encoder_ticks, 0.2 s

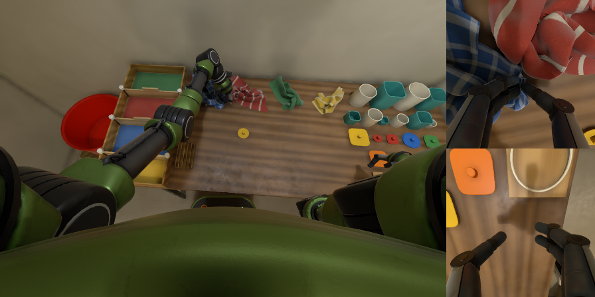R joints 75 7 110 40 -102 118, 259 -610 82, 0 0 -100, -100 -2 0, 45, tips 0 -32 146, 12 30 147, -12 30 147. L joints -15 43 42 39 -94 76, 653 -2 17, 1 0 -100, -47 -88 0, 3, tips 0 11 145, 12 -11 147, -12 -7 147. Torso joints 613. Base. Head 0 69. Camera 89 -2 793, 36 0 -93, 0 -100 0
2900,2123,3299,2500,892,3388,45,0,-32,146,12,30,147,-12,30,147,1880,2542,2524,2489,974,2914,3,0,11,145,12,-11,147,-12,-7,147,613,0,0,2048,2048,2831

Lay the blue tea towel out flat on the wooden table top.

2900,2123,3300,2500,892,3388,45,0,-32,146,12,30,147,-12,30,147,1881,2534,2547,2489,961,2925,0,0,8,145,12,-6,147,-12,-2,147,613,0,0,2048,2048,2830
